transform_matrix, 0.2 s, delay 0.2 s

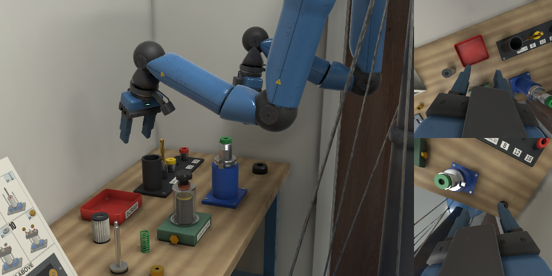R 371 -98 216, 9 9 -99, 66 -75 0, 66. L 535 216 229, 33 -14 -93, -40 -92 0, 54. Camera -238 1269 645, 45 -84 -31, -88 -47 -1
right matrix: 0.749 0.656 0.094 0.371 0.650 -0.755 0.086 -0.098 0.127 -0.003 -0.992 0.216; gripper: 0.066
left matrix: 0.856 -0.396 0.331 0.535 -0.370 -0.918 -0.140 0.216 0.360 -0.002 -0.933 0.229; gripper: 0.054

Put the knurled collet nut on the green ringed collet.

right matrix: 0.725 0.688 0.033 0.368 0.687 -0.726 0.029 -0.186 0.044 0.001 -0.999 0.191
left matrix: 0.857 -0.397 0.330 0.535 -0.372 -0.918 -0.138 0.217 0.358 -0.004 -0.934 0.228
